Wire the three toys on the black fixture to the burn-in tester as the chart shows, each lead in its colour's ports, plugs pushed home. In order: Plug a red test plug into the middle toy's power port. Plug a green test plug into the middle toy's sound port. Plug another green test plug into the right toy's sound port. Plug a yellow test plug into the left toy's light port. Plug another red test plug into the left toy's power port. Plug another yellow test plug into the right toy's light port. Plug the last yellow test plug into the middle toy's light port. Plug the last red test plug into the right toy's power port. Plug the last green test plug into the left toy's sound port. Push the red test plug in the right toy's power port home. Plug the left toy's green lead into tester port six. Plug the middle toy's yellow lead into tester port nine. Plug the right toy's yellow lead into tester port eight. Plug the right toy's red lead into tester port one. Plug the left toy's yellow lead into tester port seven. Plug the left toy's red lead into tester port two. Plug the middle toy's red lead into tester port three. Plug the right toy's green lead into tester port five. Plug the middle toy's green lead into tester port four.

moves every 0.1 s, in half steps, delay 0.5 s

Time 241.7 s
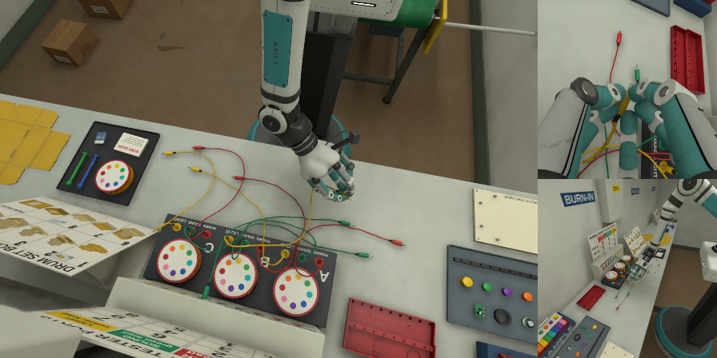C567 R533661307558566452424523439016t500484647i515495647m509513647r491514647l484494647e499525366

R393500475498534496500r498489496
R394502472499534498500
R395504469499532498500r497489496l505511496
R394504467497532497500
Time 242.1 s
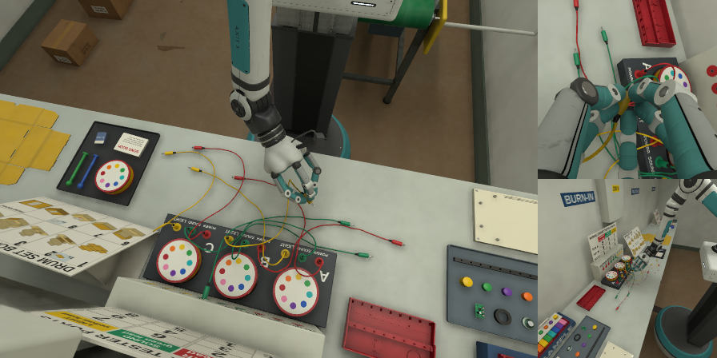C567 R511658304545563437411524461016t500484647i515495647m509513647r491514647l485494647e489523371

R396508467497532497500r497488496
R400514465499530498500
R403516462499530498500
R400518461499530498500l506512496
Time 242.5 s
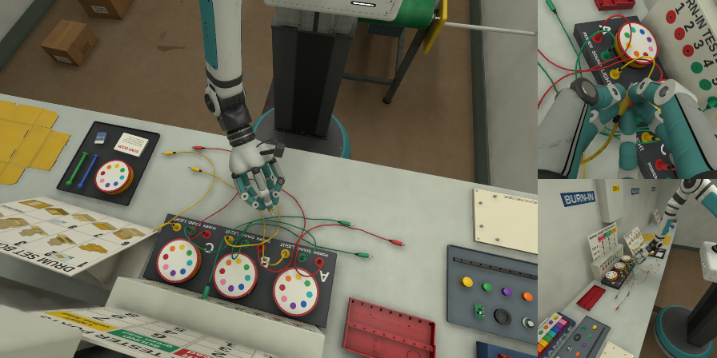C567 R487657299529562427405526484016t500484647i515495647m509513647r491514647l484494646e481525374

R398518457499528498500
R398518455499528498500r498487496l506512495
R399520453497530497500
R401526447497530497500
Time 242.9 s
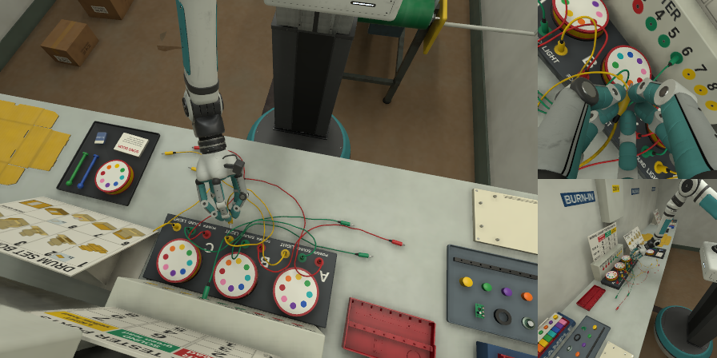C567 R465658293513560421404528506017t500484647i515495647m509513647r490514647l484494647e474529374

R418532442499524498500
R441536440500518500500r498486495
R465534445500512500500r498486494l506512494
R483530457500508500500
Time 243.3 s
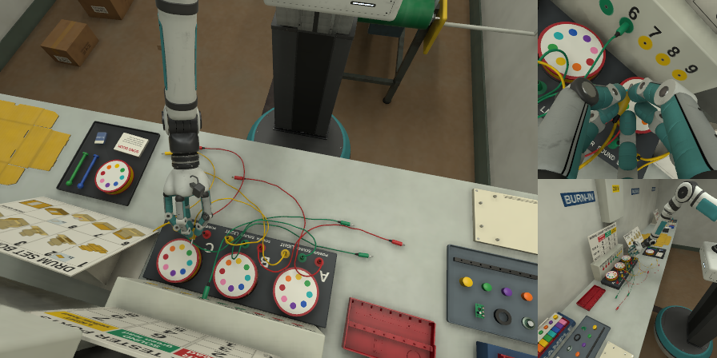C567 R443661284497560420408530526017t500484647i515495647m509513647r490515647l484494647e469537373

R491520471
Rl507513494
Rr498486494
hold
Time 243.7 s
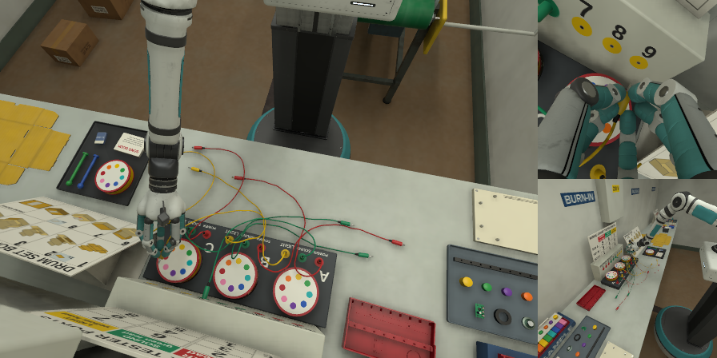C567 R426666275484559421415532541017t500484647i515495647m509513647r490514647l484494647e466550369

hold
hold
hold
R493506494r497485494
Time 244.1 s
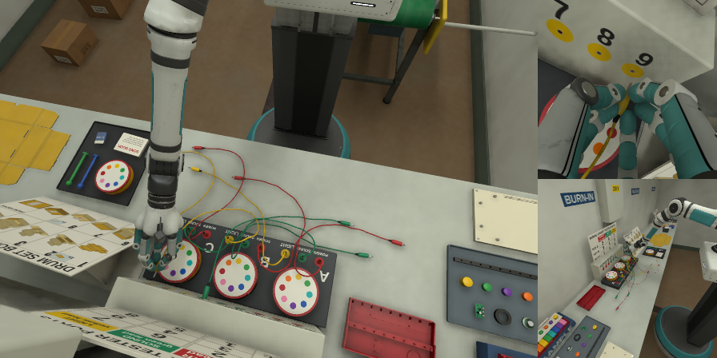C567 R423671268480559422417532545016t500484647i515495647m509513647r491514647l484494647e467556366

Rl507514494
hold
hold
R495502487498498501500l508514494
R496500480498494501500
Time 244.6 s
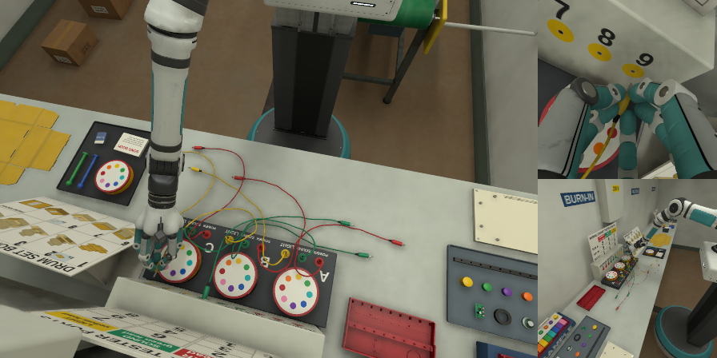C567 R423671268480559422417532545016t500484647i515495647m509513647r491514647l484494647e467556366

R494500481
R492502486
R493502488r497484494l508515494
R493502488
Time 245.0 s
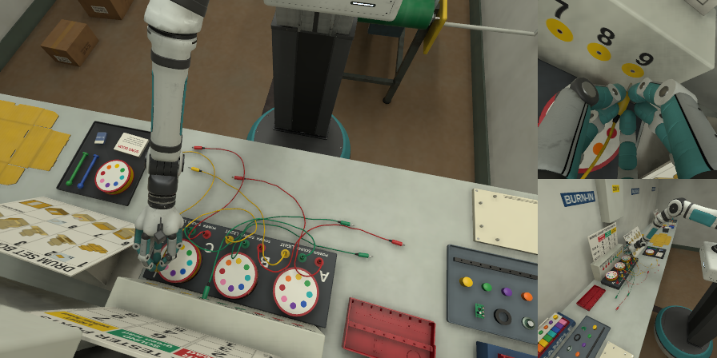C567 R423671267480559421417532545016t500484647i515495647m509513647r491514647l484494647e466556366

R493502488
R493504488r497484493l508515493
hold
R493504492
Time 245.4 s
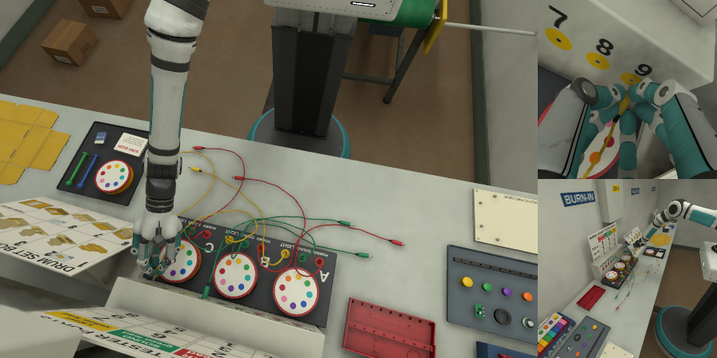C567 R423670265481558421415532543016t500484647i515495647m509513647r491514647l484494647e466558366

Rr497483493
Rl508515492
hold
hold
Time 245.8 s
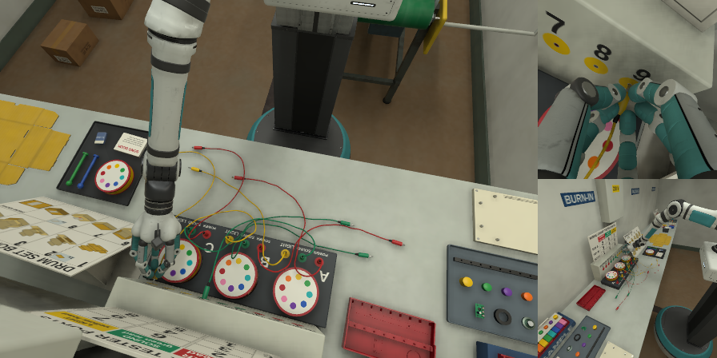C567 R423670263481558421415532543017t500484647i515495647m509513647r490514647l484495647e467559365

R493500492l509515492
R494496490
R494494490496500500500
R494498490490500502500r497482493
R492502490484500504500
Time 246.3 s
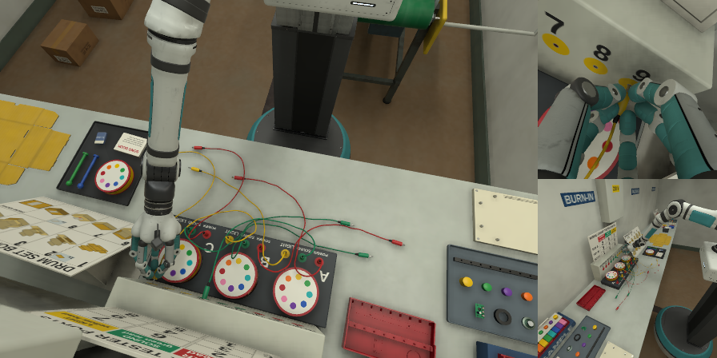C567 R422670263481558421415532543016t500484647i515495647m509513647r490514647l484494647e467559365

R494504490480500504500r498482492l510516492
R494506491480500504500l511516491
R493504492483500505500
R494502491488500503500l512516491
